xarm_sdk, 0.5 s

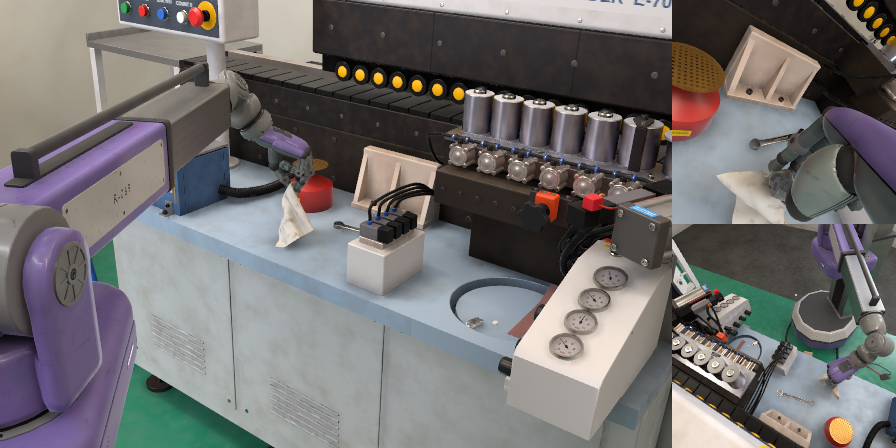R 370 757 143, 6 1 -100, 99 8 6, 0, tips 16 44 120, 24 57 122, 6 55 122, -8 29 64, -17 31 56. Camera 297 -590 669, 11 90 -41, 99 -11 2
arm.set_servo_cartesian([370.3, 756.6, 142.7, 176.4, -0.1, 94.6])
arm.set_gripper_position(0)
arm.move_thumb(16.1, 44.2, 119.6)
arm.move_index(24.3, 57.2, 121.7)
arm.move_middle(6.2, 55.3, 121.7)
arm.move_ring(-7.9, 28.6, 63.9)
arm.move_little(-17.2, 31.1, 56.4)

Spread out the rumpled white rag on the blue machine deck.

arm.set_servo_cartesian([309.8, 734.1, 204.5, 177.5, -0.3, 96.8])
arm.move_thumb(17.2, 55.4, 114.7)
arm.move_index(22.2, 48.3, 118.8)
arm.move_middle(5.6, 49.2, 118.8)
arm.move_ring(-8.6, 29.2, 62.2)
arm.move_little(-16.5, 31.1, 57.5)
